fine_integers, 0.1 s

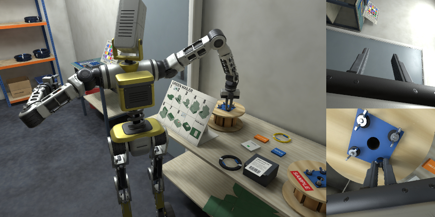R -18 -604 944, 0 0 -100, -46 -89 0, 13. L 418 394 1129, 91 -41 0, 0 0 100, 50. Base. Camera -1119 223 1620, 84 -29 -46, -34 -94 -2
-1845,-60444,94445,-30481,7507,-41,1321,41830,39367,112869,13801,8967,8959,4986,0,0,0

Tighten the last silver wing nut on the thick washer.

-1752,-60429,94449,-30508,7376,-58,3796,41847,39361,112836,13803,8968,8957,4986,1,-1,-3
